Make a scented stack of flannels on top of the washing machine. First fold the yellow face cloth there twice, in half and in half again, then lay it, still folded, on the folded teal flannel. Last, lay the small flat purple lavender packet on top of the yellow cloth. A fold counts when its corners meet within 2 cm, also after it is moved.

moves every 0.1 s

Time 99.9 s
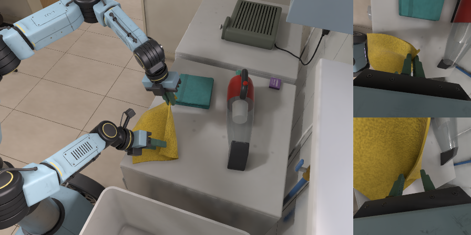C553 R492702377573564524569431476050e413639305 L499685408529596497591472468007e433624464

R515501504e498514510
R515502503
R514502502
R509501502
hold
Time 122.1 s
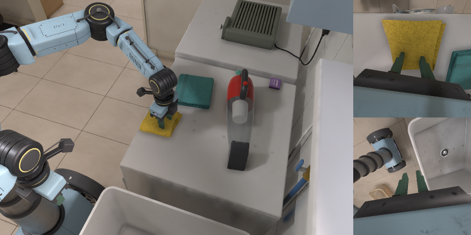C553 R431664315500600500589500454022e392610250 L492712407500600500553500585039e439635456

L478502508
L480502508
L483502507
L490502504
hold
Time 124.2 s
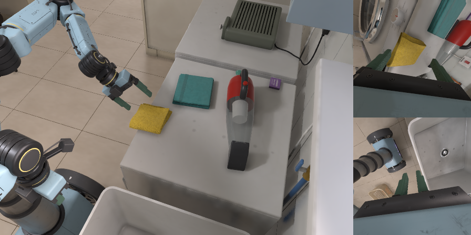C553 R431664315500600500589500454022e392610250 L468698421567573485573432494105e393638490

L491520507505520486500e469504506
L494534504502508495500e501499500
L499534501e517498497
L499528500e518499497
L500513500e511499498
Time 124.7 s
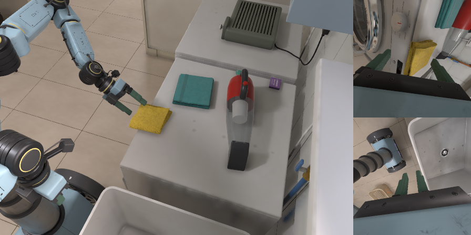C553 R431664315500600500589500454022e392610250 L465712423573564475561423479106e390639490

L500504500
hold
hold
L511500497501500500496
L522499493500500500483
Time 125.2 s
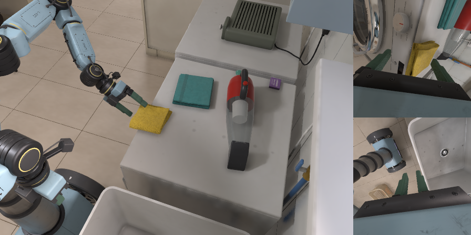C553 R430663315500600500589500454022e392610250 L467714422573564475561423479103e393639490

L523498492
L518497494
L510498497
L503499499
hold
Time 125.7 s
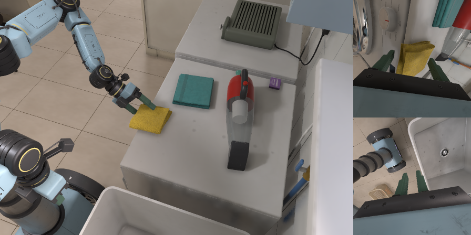C553 R431664315500600500589500454022e392610250 L475713420572564475561423479089e400639487

L500500500500500500460
L500500500500500500460
L500500500500500500460
L500500500500500500460
L500500500500500500460
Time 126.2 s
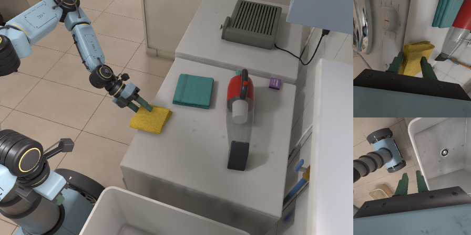C553 R431664315500600500589500454022e392610250 L475713420572564475561423479039e400639487

L500500500500500500460
L500500500500500500490
L500500500500500500491
L500500500500500500490
L500500500500500500490
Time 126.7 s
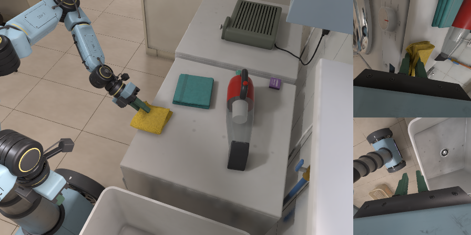C553 R431664315500600500589500454022e392610250 L475713420573564475561423479013e400639487

L500501501500500500493
L500501501500500500493
L499502500501500500494
L499502500501500501495
L499503501500500501495
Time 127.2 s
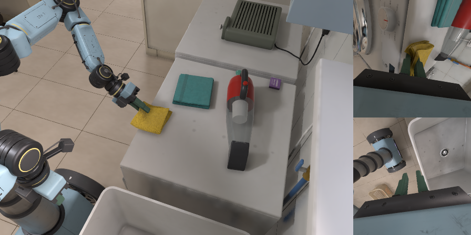C553 R431664315500600500589500454022e392610250 L475712420573564475560423479010e400639487

hold
hold
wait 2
L499488501
L500474501
L504463504
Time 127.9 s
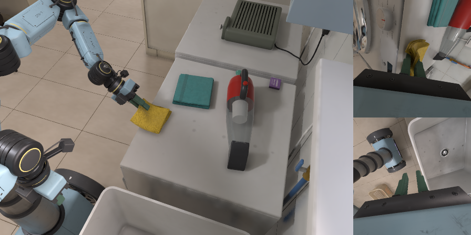C553 R431664315500600500589500454022e392610250 L475709420572564475561424479010e397638489

L509457508
L513455512
L518457515
L528468521500498499500
L538481527499497498500
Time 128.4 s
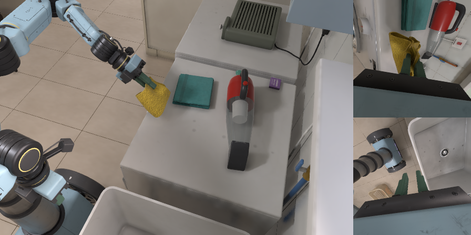C553 R431664315500600500589500454022e392610250 L482686426572564476561424479010e390636490

L543493529499496498500
L545499531499496497500
L545502531499496497500
L545503531499496497500
L545503531500496497500
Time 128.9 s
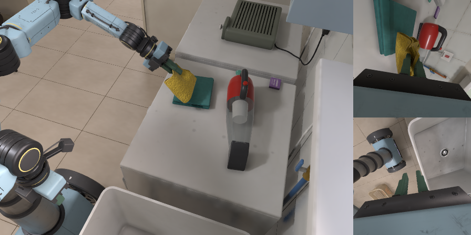C553 R431664315500600500589500454022e392610250 L506684442576561480559421484010e401636487

L545503531500496498500
L540506529499496498500
L532510524499497497500
L516518515500498498500
L500525507
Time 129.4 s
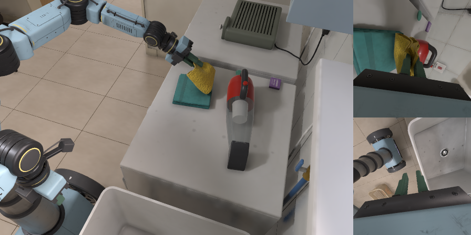C553 R431664315500600500589500454022e392610250 L527687457580558483557419488010e413638481

L490525502
L486522500
L484520499
L484518499
L487515498
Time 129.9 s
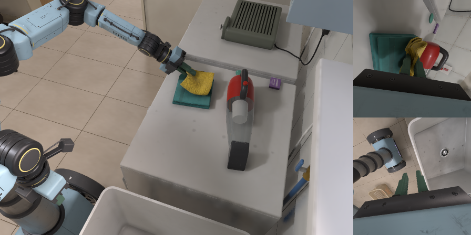C553 R431664315500600500589500454022e392610250 L520700458580558484557419488010e410639483

L490512499
L495507499
hold
hold
hold
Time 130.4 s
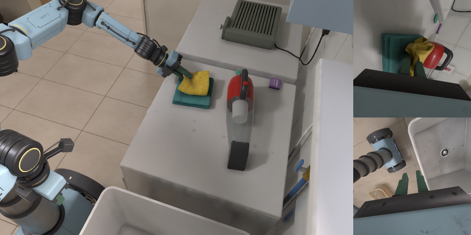C553 R431664315500600500589500454022e392610250 L518704457580558484557419488010e409639484

L502497499500500500511
L503494499500500500528
L503493499
L499493500
L490493502
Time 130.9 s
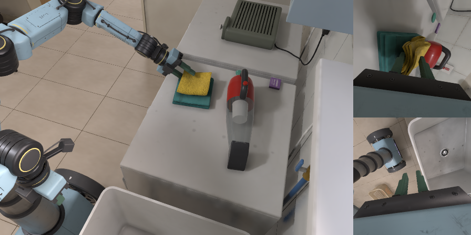C553 R431664315500600500589500454022e392610250 L518701457580558484557419488038e408639484

L480495504
L475495506
L476492506
L478484506501499505500
L478477505501499510500e479493508
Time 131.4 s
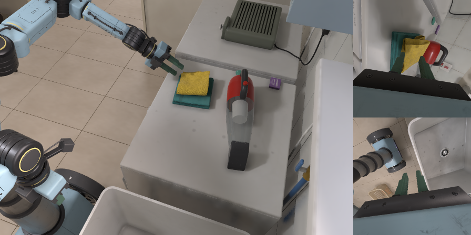C553 R431664315500600500589500454022e392610250 L505694460577562486561422488038e397635489

L481476502501501511500e483496506
L486479501501501509500e489498503
L492488501501500506500
L497496500
hold
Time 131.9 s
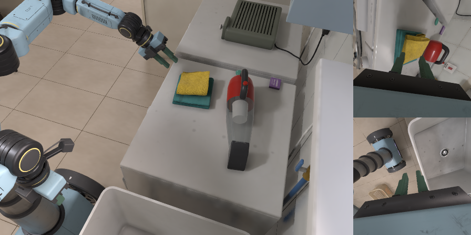C553 R431664315500600500589500454022e392610250 L500687461569571486569429486038e391634490

hold
L510490496499500496500
L520478492499500492500
L528469488498499489500
L534464484498499487500
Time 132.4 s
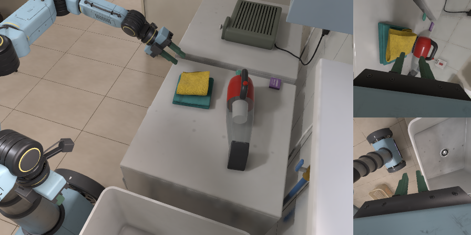C553 R431664315500600500589500454022e392610250 L509677457578561485560421489038e395634489

L539465483498499486500
L542468482497499486500
L544474481498499488500
L546478481498499489497
L547482481498499490500
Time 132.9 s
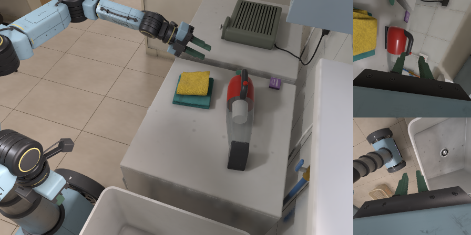C553 R431664315500600500589500454022e392609250 L533662446590541484540409493035e412636482

L547485481499499490500
L546486481499499491500
L542488483499499492500e532501472
L531490488499499493500
L519493493499499495500
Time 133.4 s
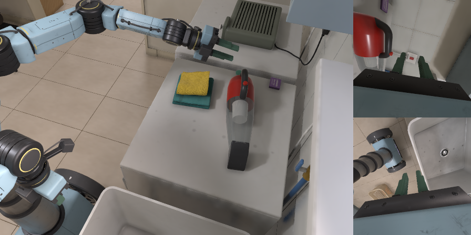C553 R431664315500600500589500454022e392610250 L555655437595527485526404496035e430638468

L508498498
hold
L500500500
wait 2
Le499506500
Le500513499
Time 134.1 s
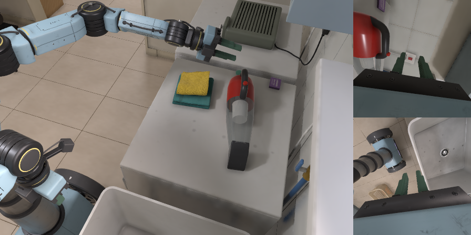C553 R431664315500600500589500454022e392610250 L556655437596526485525403496035e432639466

Le501515498
Le500513498
L500501500e501514497
Le501516496
Le502516495
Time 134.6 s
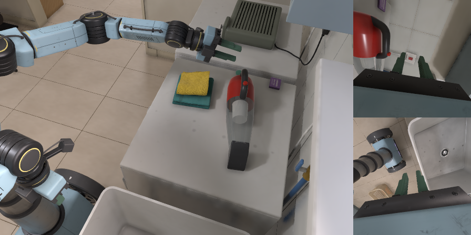C553 R431664315500600500589500454022e392610250 L556655437595526485525403496035e432648465

Le501515495
L500500500e501518493
Le502518492
Le502518490
L500500500500500500500e502518489
